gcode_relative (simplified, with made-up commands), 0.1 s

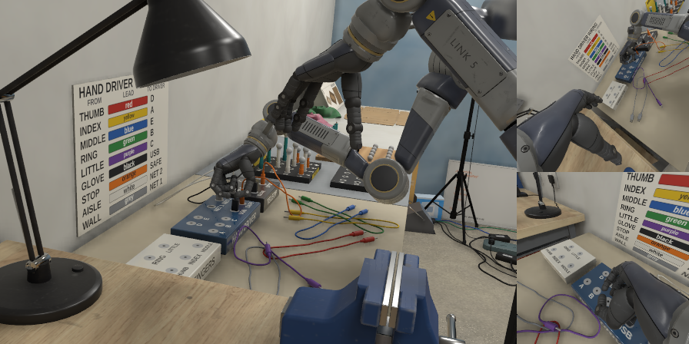R 561 -230 90, -1 52 -86, 100 0 -1, 0, tips 18 36 106, 19 58 107, 7 43 70, -10 40 62, -21 40 56. L 481 167 338, 5 2 -100, -59 81 -2, 96, tips 15 12 123, 21 -106 124, 4 -106 125, -13 -107 122, -28 -104 102. Base. Camera 695 927 500, -15 -95 -28, -99 14 6

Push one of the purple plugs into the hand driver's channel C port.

T1 G91 G1 X-6.2 Y10.0 Z1.4 A-7.1 B0.3 C0.0 S7.8
T1 M100 (thumb) 0.2 0.8 -1.8
T1 M100 (little) -0.9 -0.2 0.8
T2 G91 G1 X-0.1 Y0.5 Z-0.1
